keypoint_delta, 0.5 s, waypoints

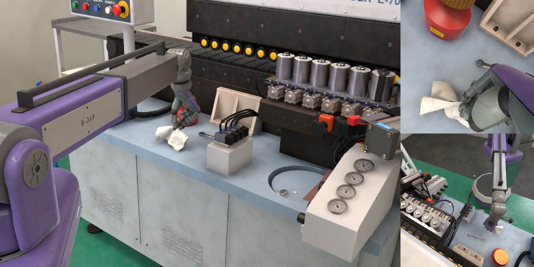R -69 571 1311, -37 88 -29, 69 47 55, 0, tips 16 45 119, 23 57 122, 6 54 121, -8 29 64, -17 31 56. Camera 669, 1 41 91, 100 -2 0

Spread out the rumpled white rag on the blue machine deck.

R523510502510505499509503501t501511495i499492498m500495497r500500499l501500501
